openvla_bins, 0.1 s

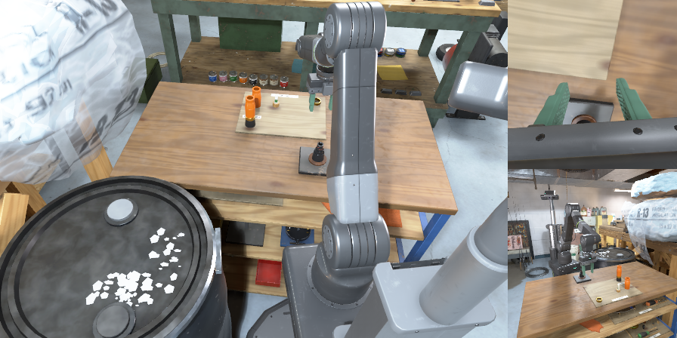R 229 -213 1215, 0 68 74, 99 -8 7, 56. Base. Camera 1725, 0 -67 -74

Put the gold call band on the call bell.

130 116 143 128 128 128 131 128 128 128
